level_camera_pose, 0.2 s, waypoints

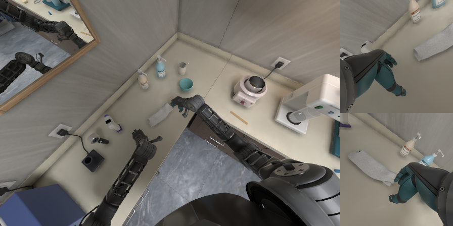R 50 734 347, -1 100 1, -72 -1 69, 45, tips 15 17 125, 21 76 125, 4 77 125, -12 77 122. L -166 734 136, 1 100 1, 68 0 -73, 82, tips 14 1 125, 21 -95 126, 3 -95 125, -12 -95 121. Base. Camera 1695, 0 92 39, 100 0 0
R513683337499600501428499569045t500500500i500500500m500500500r500500500 L458683284501600501568500427082t500500500i500500500m500500500r500500500 B500500500

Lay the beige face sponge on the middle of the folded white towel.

R517681340501600500430500571045t500500499 L453685271501600501575500434081m500501501
